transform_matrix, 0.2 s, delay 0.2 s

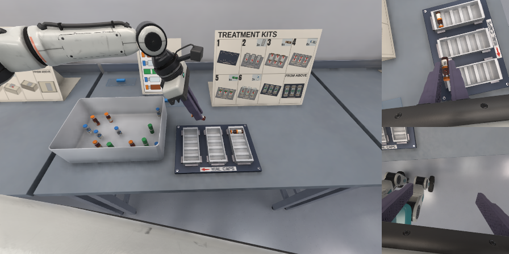R 290 -329 322, 0 0 -100, 0 -100 0, 128. L 487 48 117, 5 -43 -90, -99 -11 0, 14. Base. Head 10 52. Camera 144 13 487, 60 11 -79, 17 -98 0
right matrix: 1.000 0.000 0.000 0.290 0.000 -1.000 0.000 -0.329 0.000 0.000 -1.000 0.322; gripper: 0.128
left matrix: 0.099 -0.994 0.047 0.487 -0.894 -0.109 -0.435 0.048 0.437 0.001 -0.899 0.117; gripper: 0.014
base: 0.000 0.000 0.000
head: 0.175 0.910

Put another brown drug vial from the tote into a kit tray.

left matrix: 0.150 -0.980 0.128 0.488 -0.745 -0.197 -0.638 -0.008 0.650 0.001 -0.760 0.069; gripper: 0.009
base: 0.000 0.000 -0.001
